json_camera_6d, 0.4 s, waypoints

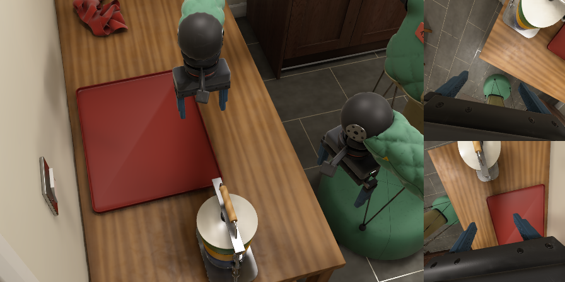R -21 -73 1072, 0 59 81, -96 21 -16, 80. L 269 82 1013, 0 59 81, -52 -69 51, 110. Camera 1153, 0 -59 -81
{"right": {"position": [-0.021, -0.073, 1.072], "rotation": [0.266, 0.779, -0.568, -0.964, 0.214, -0.157], "gripper": 0.080}, "left": {"position": [0.269, 0.082, 1.013], "rotation": [-0.855, 0.419, -0.304, -0.518, -0.690, 0.505], "gripper": 0.110}}

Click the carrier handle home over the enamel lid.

{"done": true}
